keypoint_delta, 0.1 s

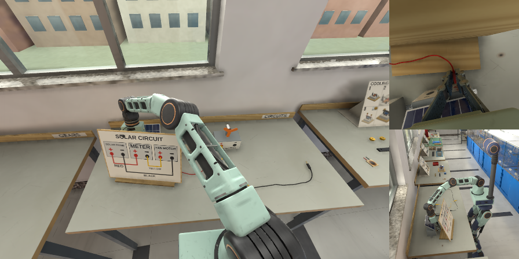R -302 672 484, -1 96 -29, -100 -4 -8, 11. Base. Camera 728, 0 71 71, 100 0 0

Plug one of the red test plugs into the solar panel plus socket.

R500501509489500499511500501 B500500500
